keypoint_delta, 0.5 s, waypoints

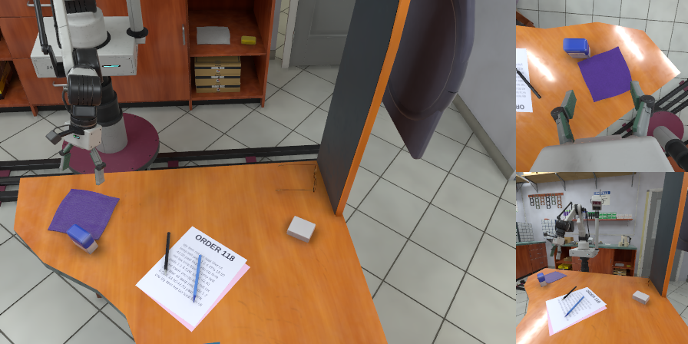R -416 939 829, -15 95 -28, -92 -3 38, 100. Base. Camera 1862, 5 73 68, 100 -7 0

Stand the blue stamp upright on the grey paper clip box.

R532550399474485463492493499
